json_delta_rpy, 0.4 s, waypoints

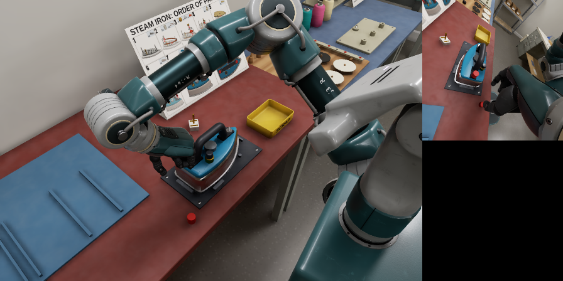R 423 -14 165, 0 0 -100, -42 -91 0, 26, tips 15 18 124, 16 75 126, 7 43 74, -10 41 66, -21 39 59. Base. Camera 113 308 707, 38 -57 -72, -83 -56 0

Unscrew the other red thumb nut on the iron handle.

{"arm": {"position": {"x": 7.1, "y": -20.5, "z": 4.9}, "rotation": {"roll": -0.2, "pitch": 0.2, "yaw": -25.1}, "thumb": {"thumb_x": -0.7, "thumb_y": 0.2, "thumb_z": 0.0}, "middle": {"middle_x": 0.0, "middle_y": 0.0, "middle_z": 0.1}, "ring": {"ring_x": 0.0, "ring_y": 0.0, "ring_z": 0.1}, "little": {"little_x": 0.5, "little_y": 0.1, "little_z": -0.6}}, "base": {"forward": -0.1, "left": 0.0, "turn_left": 0.0}}
